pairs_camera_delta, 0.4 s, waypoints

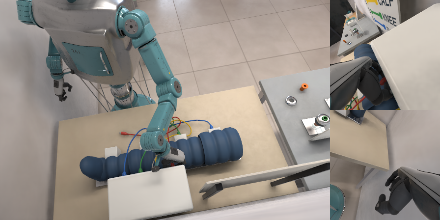R -577 -94 1270, 14 29 95, -37 90 -22, 16, tips 17 25 106, 17 69 108, 7 44 74. L 33 246 913, -14 68 72, -97 7 -25, 7, tips 18 -31 107, 18 -61 109, 7 -45 63. Base. Camera 1928, -7 -44 -90

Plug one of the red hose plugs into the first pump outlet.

R: position x=+0 y=+0 z=+0 grip=+1 thumb thumb_x=-1 thumb_y=+0 thumb_z=+0 index index_x=+0 index_y=+0 index_z=+0 middle middle_x=+0 middle_y=+0 middle_z=+0 | L: position x=+0 y=+0 z=+1 rotation rx=+0.0 ry=+0.0 rz=-0.1 grip=+13 thumb thumb_x=-1 thumb_y=+9 thumb_z=+0 index index_x=-1 index_y=-9 index_z=-1 middle middle_x=+0 middle_y=+2 middle_z=+8 | base forward=+0 left=+0 turn_left=+0.0
